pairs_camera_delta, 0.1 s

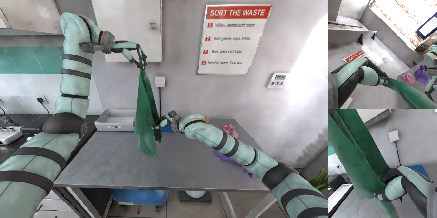R -48 78 501, -89 38 24, 8 -41 91, 16, tips 13 25 104, 18 54 105, 4 54 105. L -80 -156 408, 46 69 55, -84 54 2, 0, tips 10 -36 105, 17 -39 104, 3 -43 106. Base. Head 2 27. Camera 598, 0 -87 -50

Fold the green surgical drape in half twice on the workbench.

R: position x=-3 y=-1 z=+0 grip=-4 thumb thumb_x=+0 thumb_y=+2 thumb_z=+0 index index_x=+0 index_y=-1 index_z=+0 middle middle_x=+0 middle_y=-3 middle_z=+0 | L: position x=+0 y=+0 z=+0 thumb thumb_x=+5 thumb_y=-21 thumb_z=-9 index index_x=-2 index_y=+12 index_z=-6 middle middle_x=+1 middle_y=+9 middle_z=-5 | base forward=+0 left=+0 turn_left=+0.0
